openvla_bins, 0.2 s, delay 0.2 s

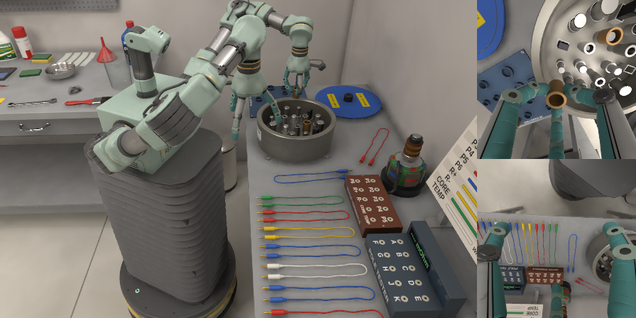R 29 -109 1006, 2 78 63, 45 -57 69, 142, tips 0 -82 147, 71 41 147, -71 41 147. L 229 -272 1433, 3 77 63, 7 63 -77, 24, tips 0 20 145, 17 -10 146, -18 -10 145. Base. Camera 1707, -2 -78 -63

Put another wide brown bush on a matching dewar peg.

128 128 128 128 128 128 255 128 128 128 128 128 128 128 128 128 126 142 128 128 128 128 16 128 128 128 128 128 128 128 128 128 128 128 128
